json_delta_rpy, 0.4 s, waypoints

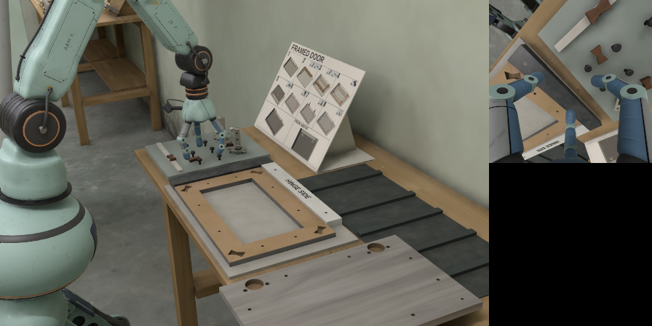R 392 106 65, 0 0 -100, 94 35 0, 80, tips 0 -54 147, 38 22 145, -41 23 147. Base. Camera -71 -1340 699, 34 84 -41, 92 -40 -5

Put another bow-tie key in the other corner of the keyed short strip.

{"arm": {"position": {"x": -28.7, "y": 43.9, "z": -3.1}, "rotation": {"roll": 0.0, "pitch": 0.2, "yaw": -8.2}, "grip": 0.33, "thumb": {"thumb_x": 0.0, "thumb_y": 17.0, "thumb_z": -8.0}, "index": {"index_x": -14.1, "index_y": -8.1, "index_z": -12.2}, "middle": {"middle_x": 16.6, "middle_y": -9.9, "middle_z": -14.0}}, "base": {"forward": 0.0, "left": -0.1, "turn_left": 0.0}}
